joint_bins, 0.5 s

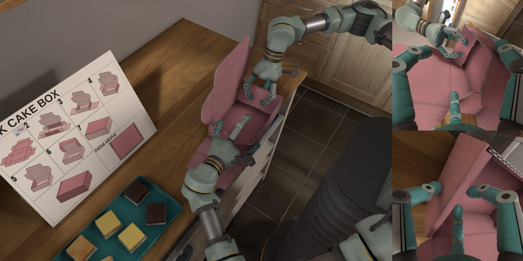R joints 88 35 -91 93 -107 88 116, 529 -109 907, -2 31 -95, -7 95 31, 42, tips 0 -37 145, 21 13 142, -21 13 142. L joints 37 43 -40 97 -64 63 141, 485 80 955, 6 -100 -6, -80 -1 -60, 119, tips 0 70 149, 46 -27 146, -65 -46 147. Torso joints 326. Base. Camera 246 633 1686, 37 -50 -78, -80 -61 1

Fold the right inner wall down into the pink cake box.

130 126 125 129 125 131 130 57 128 124 132 138 134 135 118 133 135 128 128 128 128 128 128 128 213 128 125 129 128 128 128 129 129 129 128 128 128 128
